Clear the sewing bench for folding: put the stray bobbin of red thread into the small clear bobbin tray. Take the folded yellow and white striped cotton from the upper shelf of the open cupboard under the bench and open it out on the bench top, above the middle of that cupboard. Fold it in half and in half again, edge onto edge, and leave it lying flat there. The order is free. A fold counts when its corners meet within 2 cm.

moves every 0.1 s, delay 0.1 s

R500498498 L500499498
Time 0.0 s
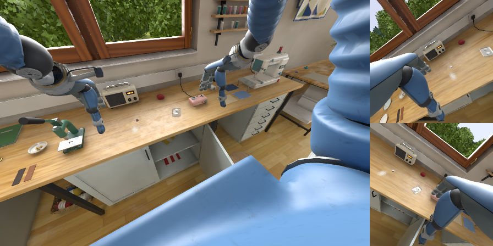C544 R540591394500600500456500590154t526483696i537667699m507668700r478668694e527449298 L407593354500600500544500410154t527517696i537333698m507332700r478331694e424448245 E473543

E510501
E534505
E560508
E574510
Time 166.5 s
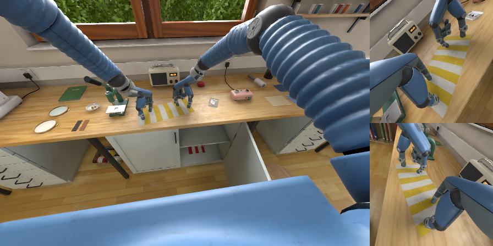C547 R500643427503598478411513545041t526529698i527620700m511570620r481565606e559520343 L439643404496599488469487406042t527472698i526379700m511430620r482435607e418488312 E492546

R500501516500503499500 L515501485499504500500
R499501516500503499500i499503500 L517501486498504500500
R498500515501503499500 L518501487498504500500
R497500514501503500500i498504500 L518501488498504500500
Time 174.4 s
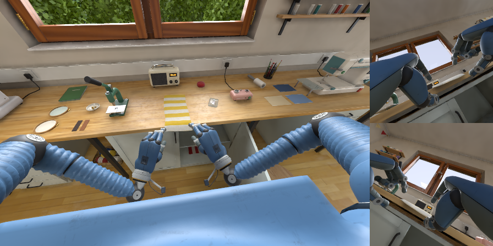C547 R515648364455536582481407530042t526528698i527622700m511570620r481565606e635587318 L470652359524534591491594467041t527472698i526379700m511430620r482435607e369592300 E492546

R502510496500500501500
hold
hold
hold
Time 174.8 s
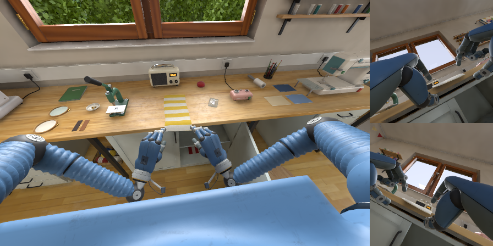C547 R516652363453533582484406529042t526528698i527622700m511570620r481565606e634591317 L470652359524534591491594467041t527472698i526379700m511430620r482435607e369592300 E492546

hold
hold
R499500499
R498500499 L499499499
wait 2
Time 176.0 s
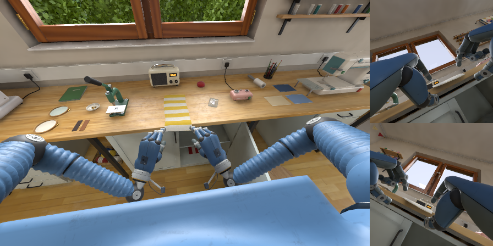C547 R516652363454534582484406530042t526528698i527622700m511570620r481565606e633592317 L470652359524534591491594467041t527472698i526379700m511430620r482435607e369592300 E492546

R489497522500504500500 L509497521500498500500
R488498526500504500500 L510496525500497500500
R487497527500504500500t500507500i500495500 L511496526t500493500i500504500
R487497527500504499500i500494500 L511496526500497500500i500505500
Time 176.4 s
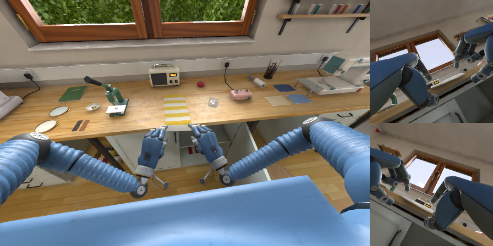C547 R513652369457534583485406530042t526528698i527622700m511570620r481565606e630593319 L473652366522534591492594467041t527472698i526379700m511430620r482435607e372592302 E492546

R488496525500504499500t500507500i500494500 L510496524t500492500
R491496517t500506500i500494500 L507496517t500493500i501505500e507501504
R495495509500502500500t500506500i500494500 L504495509t500494500
R499494503t500505500i500494500 Lt500495500i501504500
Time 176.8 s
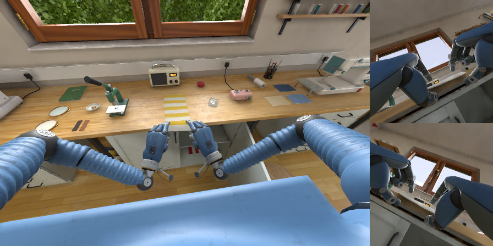C547 R510652377460534585486406531030t526537698i527615700m511570620r481565606e626593321 L476651374520534592493594467030t527463698i527384700m511430620r482435607e376592305 E492546

R500493500t500504500i500493500 L500495499t500496500i500504500
R500493499t500504500i501493500 L500495498500500500500t500496500i500504500
R500493499t500504500i501493500 L500494499t500497500i500504500
R499494499t500504500i501493500 Lt500497500i500504500
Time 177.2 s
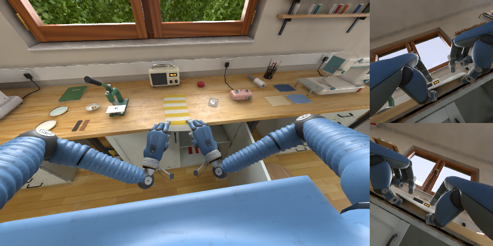C547 R509650378461534585486406531020t526543698i528607700m511570620r481565606e626592322 L477650374520534592493594467021t527457698i528389700m511430620r482435607e376592305 E492546

R499495499t500504500i500494500 L500496499t500497500i500504500
Rt500504500i501493500 Lt500496500i500504500
R500497499t500504500i501494500 Li500504500
Rt500504500i501493500 L499498499t499496500i500504500
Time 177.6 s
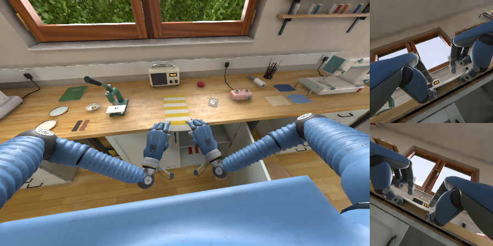C547 R509649378461534585486406531011t526548698i529599700m511570620r481565606e626592322 L477649374519534592493594467015t527453698i528394700m511430620r482435607e375591305 E492546

Rt500504500i501494500 Li500504500
Rt500505500i501494500 Lt500496500i501505500
Rt500505500i501494500 Lt500496500i500505500
Rt499505500i500494500 Lt500496500i500505500
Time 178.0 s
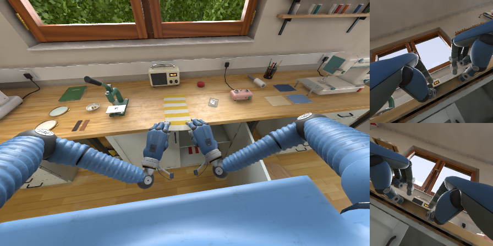C547 R509649378461534585486406531002t527553698i530591701m511570620r481565606e626591322 L476649374519534592493594467008t526448698i528399700m511430620r482435607e375591305 E492546

Rt499505500i500493499 Lt500496500i501505500
Rt500505500i501493499 Lt500496500i501505500
R500498499t500506499i500497499 Lt500496500i501505500
Rt501504499i501496499 Lt500496500i500505500
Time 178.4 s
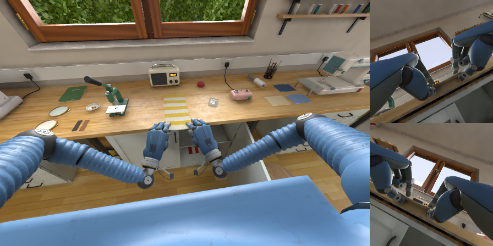C547 R509649378461534585486406531000t526557699i530587701m511570620r481565606e626592322 L476649374519534592493594467000t527443698i530405700m511430620r482435607e375591305 E492546

Rt502516495i503485495m500500497r500500498 Lt500496500i500505500
Rt503528491i505474490m500499495r500500495 Lt500496500i501505500
Rt504537486i506465485m500499495 Lt500496500i501505500
Ri505465485m500500495r500500495 Lt500495500i501506500
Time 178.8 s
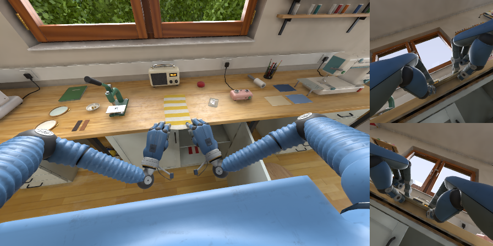C547 R510648379461533586487406531000t528556699i533584700m511570617r481565604e626591322 L476649374519534592493594467000t527439698i530410701m511430620r482435607e375591305 E492546

R499502498t502537486m500500495r500500495 Lt499493499i500504499
Rm500500495r500501495 Lt500490497i501510497m500500499r500500499
Rm500500495r500501496 Lt502477492i504524492m500500496r500500496
Rm500500495r500501496 Lt504464487i506533487m500501495r500500495
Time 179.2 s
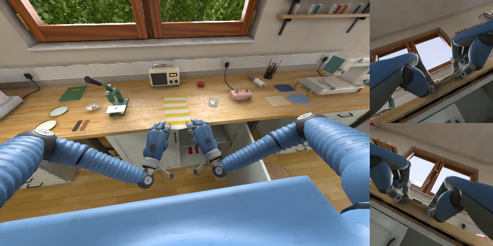C547 R509648379461533586487406530000t526558698i530585701m511569610r481565597e626591322 L477649374520534592493594467000t526441700i530413701m511430620r482435606e375591305 E492546

Rm501500495r500501496 Lt504461485i507536485m500501495r500500495
Rm501501496r500501496 Lm500500495r500500495
Rm500501497r500502497 Lm500500495r500500495
Rm500502498r500502498 Lm500500495r500499496
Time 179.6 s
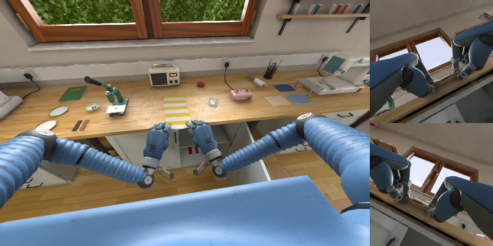C547 R509648379461533586487406530000t526558698i530585701m511570604r481567592e626592322 L477648375520533592493594467000t526438699i530413701m511431613r482435600e375591305 E492546

Rm500502498 Lm500500495r500499496
Lm500500495r500499496
Lm500500495r500499496
R500501497 L500499497m500499496r500499497
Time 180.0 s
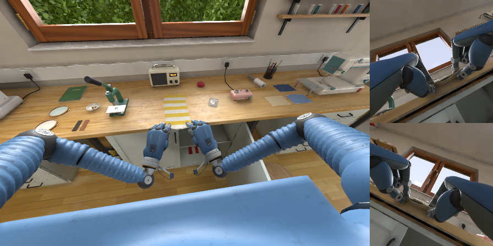C547 R509648379461533586487406530000t526558698i530585701m511572601r481569590e626592322 L477648375520533592493594467000t526438699i530413701m511431606r482434594e375591305 E492546

R501499496 L500498495m500498497r500498498
R501498492e504501497 L501497490m500498498r499498498
R502496487 L501496484m500498499
R503496481 L503496477
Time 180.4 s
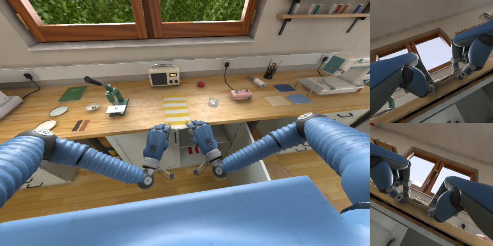C547 R509647378461533586487406530000t526559698i530585701m511572601r481569590e626591322 L477648374519534592493594467000t527438699i530413701m511429602r481432591e375591305 E492546

R503496476 L503496472
R503497475 L503497472e499509494
R502496479 L503498475e497512491
R501497485 L502498482e496511491
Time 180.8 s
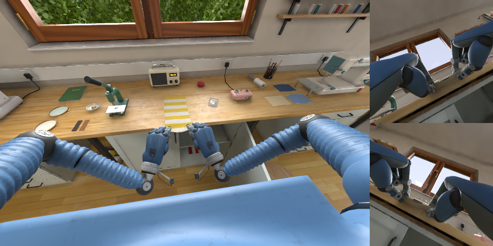C547 R510647372461534585486406531000t526559698i530584701m511572601r481569590e628592320 L478647366519534592493594467000t527438699i530413701m511428601r481431590e375592304 E492546

R500498491
hold
hold
hold
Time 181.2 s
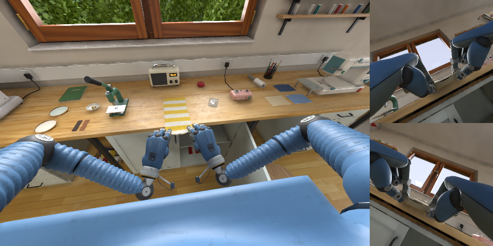C547 R511646368461534585486406531000t526559698i530584701m511572601r481569590e629593320 L478647362519534592493594466000t527438699i530413701m511428601r481431590e374595302 E492546

R499494501498500500500 L499494501498500500500
R499488505495500499500 L498488505495500499500
R498479510491500498500 L498479510490500499500
R498471516486501498500 L497471515486500498500
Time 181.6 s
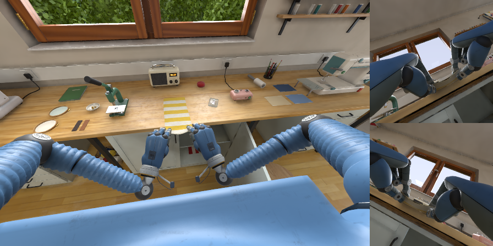C547 R511645369461537584486407534000t526559698i530584701m511572601r481569590e629592320 L478645363519537591493593464000t527438699i530413701m511428601r481431590e373594302 E492546

R496464521482500498500e521456505 L496463522482501498500
R495458527479500497500e522449504 L495458528479501497500
R494456532477500497500 L494456534477501497500
R494456535477500497500 L494456537477501497500e473435499
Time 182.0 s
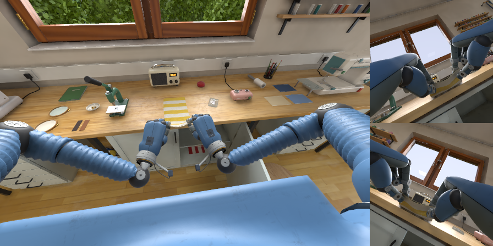C547 R510636376463554576484416552000t526559698i530584701m511572601r481569590e635579322 L477636370520554582495584446000t527438699i530413701m511428601r481431590e366580304 E492546

R493459537477500498500 L493459540477501497500e478435498
R493462540477500498500 L493461542478501496500e481435497
R493465542478501498500 L492464544478501496500e487437497
R492467545478501497500e498461505 L492467547478501496500e492439498
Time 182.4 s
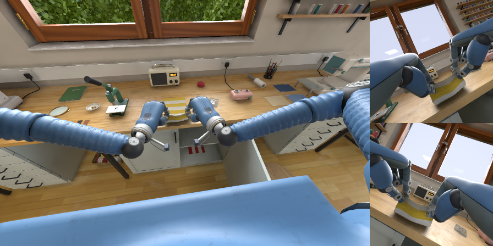C547 R508625388465573559482433572000t526559698i530584701m511572601r481569590e640560323 L475625383522573565496567426000t527438699i530413701m511428601r481431590e358559304 E492546

R492471547478501497500e498480503 L492472549478501497500e499442500
R491476549478500498500e481441513 L491475552478501497500e507444503
R491481550478500499500e471432517 L491480554478500496500e513448506
R491484553478501498500e461425520 L491483554478500496500e522450511
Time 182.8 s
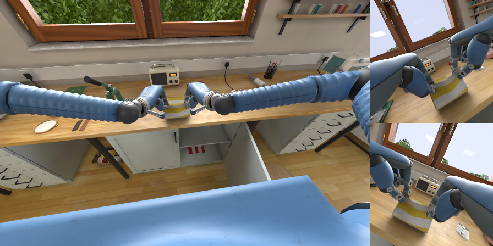C547 R506619401468587539480454587000t526559698i530584701m511572601r481569590e639548325 L474619397525587543496545411000t527438699i530413701m511428601r481431590e357540303 E492546

R493487556478502498500e456432519 L491489552479500496500e530452514
R493490552479502498500e451440517 L491492549481500497500e538451517
R494494546482502498500e450452516 L492495546483499497500e544457519
R494497542485502498500e449465516 L492497544486499498500e544472521
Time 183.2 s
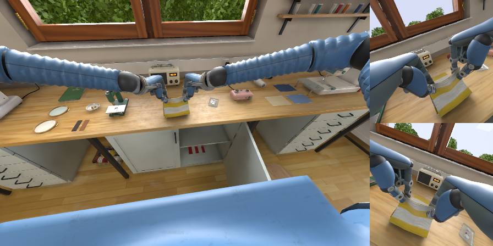C547 R504618416470594515479479595000t526559698i530584701m511572601r481569590e628525330 L472618412529594519496521402000t527438699i530413701m511428601r481431590e365523306 E492546

R495500541488502498500e453484517 L492500544488498499500e540492522
R494505542491502499500e457501518 L492505545491499499500e535511523
R493511543495501499500e460515519 L492512546e531525524
R493518542498501499500 L493519545498499500500
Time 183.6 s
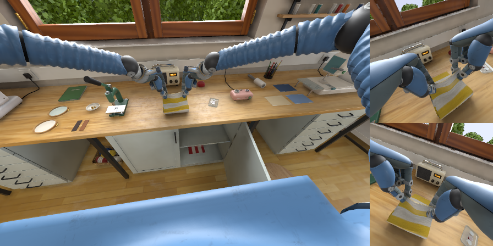C547 R502619428472596500480494598000t526559698i530584701m511572601r481569590e614516334 L470619425530595504497506400000t527438699i530413701m511428601r481431590e377515311 E492546

R494523540 L493523542
R495524535 L493524536
R496523529 L494524529
R497522523 L494524524
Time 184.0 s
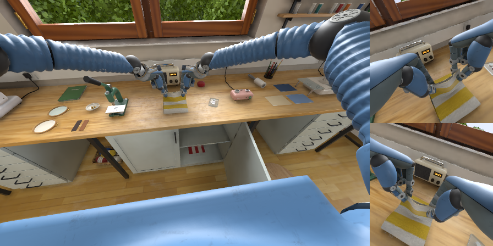C547 R500627440473596497480497598000t526559698i530584701m511572601r481569590e604522339 L469626437531595502496503400000t527438699i530413701m511428601r481431590e385524317 E492546

R497522520 L495524521
R497524518 L495524519
R497525517 L496526517
R498523514 L496524514
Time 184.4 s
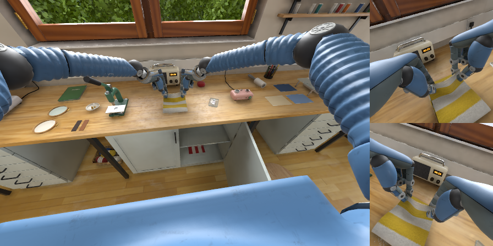C547 R499634446472596498480496598000t526559698i530584701m511572601r481569590e599529342 L468633444531595503497504400000t527438699i530413701m511428601r481431590e389532320 E492546

R499519511 L496520511
R499512506 L497513506
hold
hold
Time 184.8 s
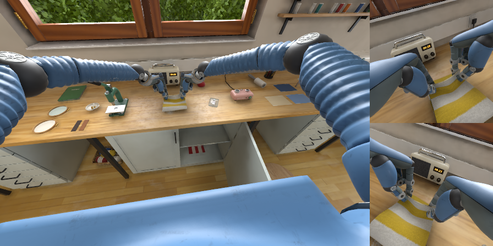C547 R499640450472596498480496598000t526559698i530584701m511572601r481569590e595534343 L467640448531595503497504400000t527438699i530413701m511428601r481431590e393539322 E492546

hold
hold
hold
L500499498
hold
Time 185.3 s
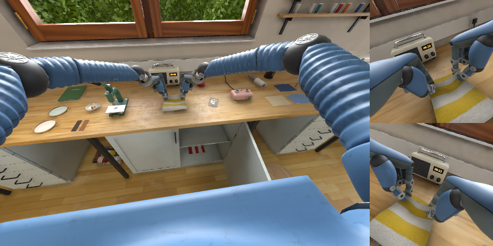C547 R499640451472596499481495598000t526559698i530584701m511572601r481569590e594535343 L467640449530595504497505400000t527438699i530413701m511428601r481431590e393540322 E492546

Rt503528490i505472489m500499502r500500502 Lt503471489i506529488m500501502r501501502
Rt501509496i501495497m500499509r500498508 Lt501492495i501505497m500501508r501502508
Rt501490499i498516500m499498515r500497512 Lt497513499i492486499m500504513r501504511
Rt500485500i498515499m499501512r500499509 Lt501521500i485479499m500502513r500501509
Rt500482501i497521499m500500509r500499508 Lt503522502i493480499m499500510r500501509
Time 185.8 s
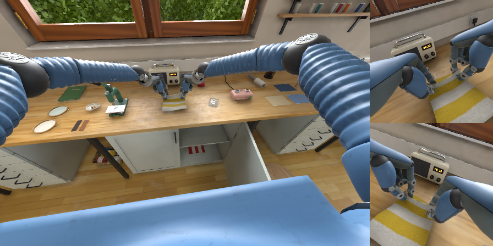C547 R499640451472596499481495598000t527559697i530588700m511570611r481566598e594535343 L467640449530595504498505400000t524438696i534411700m511430610r482434598e393540322 E492546

Rt499492501i498511500m500500503r500499505 Lt500509500i497491499m500500504
Ri499505500m500499502 Lt500501500i499498500m500499502
Rt500501500
R500498498i500499500
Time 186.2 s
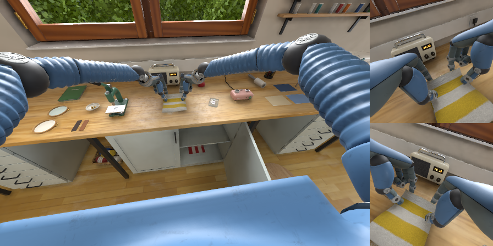C547 R499640451472596499481495598020t526543698i528606700m511571619r481565606e594535343 L467640449530595504498505400019t526457698i528393700m511431619r482435606e393540322 E492546

L500498498i500501500
R499499502 L500498502
R499500507 L499499506
R498500511 L499500510
R498500513 L499500512
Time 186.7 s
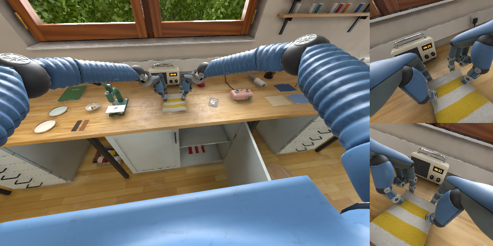C547 R499641452473596499480495598018t526544698i528606700m511570619r481565606e594535344 L467640450530595504498505400018t527456698i528394700m511430620r482435606e394541323 E492546

R498500514 L499500513
R498499514 L499499513
R498489512 L498491512
R499478507 L499482508
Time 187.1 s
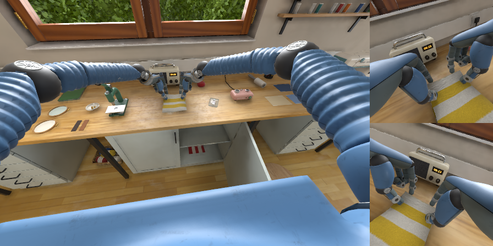C547 R498641457473596499480496598018t526544698i528606700m511570619r481565606e590540344 L466641454530595503497504400018t527456698i528394700m511430620r482435607e398545324 E492546

R499466504 L499470505
R500458500t500498500i499502500 L499461501t500502500i500498500
R507455493504498499500t500490500i498510500 L499461495503501502500t500511500i499490500
R517453485508495497500t500482500i498518500 L498466488504503506500t500519500i499482500
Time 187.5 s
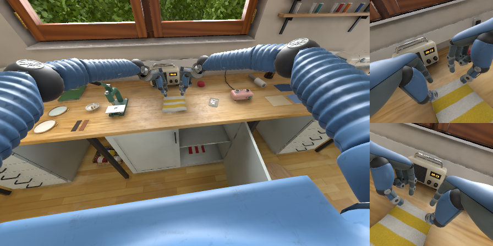C547 R498633459472596499481495598019t526544698i528606700m511570619r481565606e590537344 L466634457530595504497505400019t527456698i528394700m511430620r482435607e399544324 E492546

R530455473512491495500t500481500i499519500 L495469478507505510500t500519500i499482500
R537458460513488495500 L490468467510507514500
R542465449513487496500 L482466456511508514500
R543470442511487497500e570483470 L477463447510509512500
